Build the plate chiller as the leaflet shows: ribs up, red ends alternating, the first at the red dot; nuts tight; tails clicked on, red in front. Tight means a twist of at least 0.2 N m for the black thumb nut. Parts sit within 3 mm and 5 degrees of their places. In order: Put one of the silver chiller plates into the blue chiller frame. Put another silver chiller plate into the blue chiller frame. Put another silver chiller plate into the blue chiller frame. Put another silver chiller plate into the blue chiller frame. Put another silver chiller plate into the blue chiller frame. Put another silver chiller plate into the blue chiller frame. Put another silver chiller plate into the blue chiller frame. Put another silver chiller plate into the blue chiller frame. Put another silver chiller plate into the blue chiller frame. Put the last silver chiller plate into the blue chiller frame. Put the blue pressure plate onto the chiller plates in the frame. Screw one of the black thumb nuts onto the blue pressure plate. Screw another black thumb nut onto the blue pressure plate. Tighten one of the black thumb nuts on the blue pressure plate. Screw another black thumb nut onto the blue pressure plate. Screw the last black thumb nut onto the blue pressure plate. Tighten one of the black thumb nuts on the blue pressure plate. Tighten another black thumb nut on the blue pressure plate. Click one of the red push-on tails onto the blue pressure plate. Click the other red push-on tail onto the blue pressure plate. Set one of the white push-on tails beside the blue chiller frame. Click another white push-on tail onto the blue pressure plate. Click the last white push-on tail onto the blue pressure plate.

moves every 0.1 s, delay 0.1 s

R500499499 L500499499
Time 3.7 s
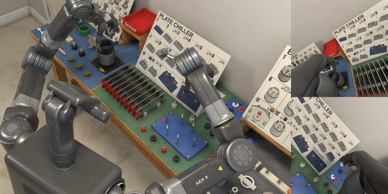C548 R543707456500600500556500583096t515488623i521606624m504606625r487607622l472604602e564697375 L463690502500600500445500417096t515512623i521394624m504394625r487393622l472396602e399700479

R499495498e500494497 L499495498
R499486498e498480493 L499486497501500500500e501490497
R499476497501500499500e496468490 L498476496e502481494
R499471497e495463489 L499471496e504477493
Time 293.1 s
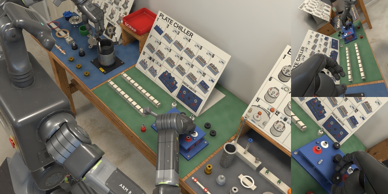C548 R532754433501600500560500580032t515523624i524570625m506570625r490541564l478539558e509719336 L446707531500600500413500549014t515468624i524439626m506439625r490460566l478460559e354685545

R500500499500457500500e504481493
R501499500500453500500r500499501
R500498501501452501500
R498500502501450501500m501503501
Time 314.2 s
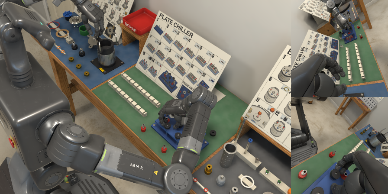C548 R523753448499600500413499549028t515526624i524569626m506569625r490541566l479539560e521721369 L446707531500600500413500549014t515468624i524439626m506439625r490460566l478460559e354685545

R481498473
R496500470
R511500481t506507499
R522500506t502502500
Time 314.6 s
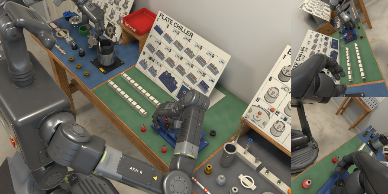C548 R519752440499600500413499549029t514524625i523568625m506568625r490541566l479539560e519721360 L446707531500600500413500549014t515468624i524439626m506439625r490460566l478460559e354685545

R521501525
R506500529t499499500
R489500518m499494499
R478499494m500499500
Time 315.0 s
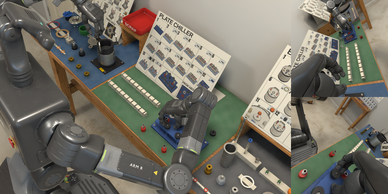C548 R524753448499600500413499549029t515525624i524569626m506568625r490541566l479539560e520721370 L446707531500600500413500549014t515468624i524439626m506439625r490460566l478460559e354685545

R479499474
R495499469e497495470
R512500481t506507500
R522499505t502503500
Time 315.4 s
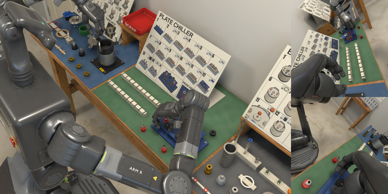C548 R519753440499600500413499549029t514524624i523568625m506568625r490541566l479539560e519720360 L446707531500600500413500549014t515468624i524439626m506439625r490460566l478460559e354685545

R519499525t501501500
R504499529
R488500519m499494498
R477500495m500499499
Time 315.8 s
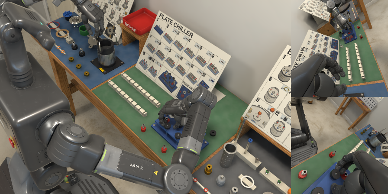C548 R523753448499600500413499549028t515526624i524569626m507569626r490541566l479539560e521721369 L446707531500600500413500549014t515468624i524439626m506439625r490460566l478460559e354685545

R478499474
R494499469m500501500
R512499480t507509499
R524499504t502503500
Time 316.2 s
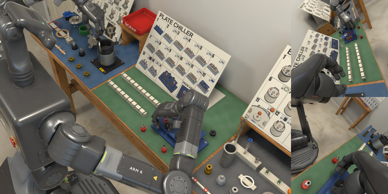C548 R519753440499600500413499549029t515524625i523568625m506568625r490541566l479539560e519721360 L446707531500600500413500549014t515468624i524439626m506439625r490460566l478460559e354685545

R521500524t500501500
R505500528m499495499
R488499518m499494499
R478500494m500499500
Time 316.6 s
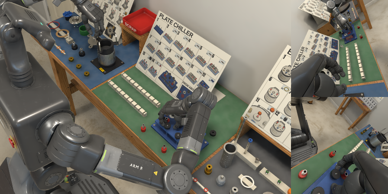C548 R524753448499600500413499549028t515526624i524569626m506569625r490541566l479539560e520722369 L446707531500600500413500549014t515468624i524439626m506439625r490460566l478460559e354685545

R479499474e496499470
R495500470e497495471
R511500481t506508499
R523499506t502502500
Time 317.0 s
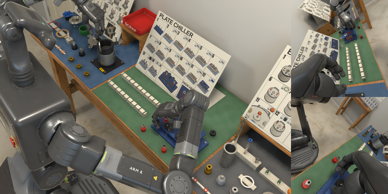C548 R519753440499600500413499549029t515524625i523568625m506568625r490541566l479539560e519721360 L446707531500600500413500549014t515468624i524439626m506439625r490460566l478460559e354685545

R520499526t500501500
R505499530t499499500m499495499
R488499518
R478499494
